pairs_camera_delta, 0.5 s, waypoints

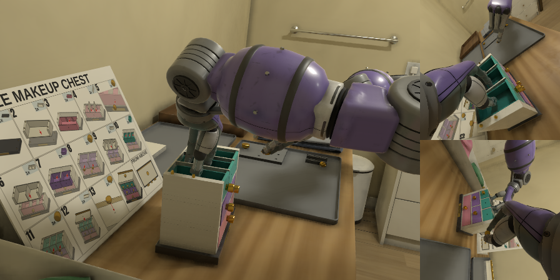R 125 18 869, -71 58 39, -54 -10 -84, 3, tips 15 34 124, 16 58 126, 7 45 63, -10 43 56. L -19 56 739, -20 92 34, -22 29 -93, 23, tips 15 -28 124, 21 -66 125, 4 -66 125, -13 -67 122. Base. Camera 426, 9 -94 -32

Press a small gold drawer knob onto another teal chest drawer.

R: position x=-33 y=+31 z=-85 rotation rx=+19.0 ry=-15.9 rz=+1.4 grip=-3 thumb thumb_x=+1 thumb_y=+11 thumb_z=-4 index index_x=+2 index_y=-12 index_z=-4 middle middle_x=+0 middle_y=+0 middle_z=+1 ring ring_x=+0 ring_y=+0 ring_z=+0 | L: position x=+0 y=+0 z=+0 grip=-1 thumb thumb_x=+0 thumb_y=+0 thumb_z=+0 index index_x=+0 index_y=+0 index_z=+0 middle middle_x=+0 middle_y=+0 middle_z=+0 ring ring_x=+0 ring_y=+0 ring_z=+0 | base forward=+0 left=+0 turn_left=+0.0
